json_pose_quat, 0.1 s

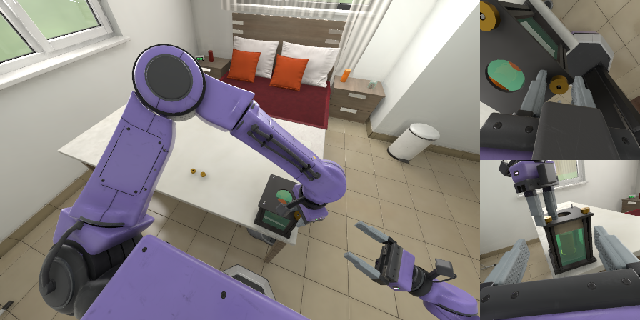R 356 -228 189, 28 96 4, 96 -28 0, 94. L 364 -63 185, 1 -1 -100, -81 -59 0, 39. Base. Camera 120 30 691, 58 25 -77, 39 -92 0
{"right": {"position": [0.356, -0.228, 0.189], "rotation": [0.433, -0.554, -0.417, -0.575], "gripper": 0.094}, "left": {"position": [0.364, -0.063, 0.185], "rotation": [0.002, 0.891, -0.455, 0.004], "gripper": 0.039}, "base": [0.000, 0.000, 0.000]}

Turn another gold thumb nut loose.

{"left": {"rotation": [0.002, 0.887, -0.462, 0.004]}, "base": [0.000, 0.000, 0.001]}
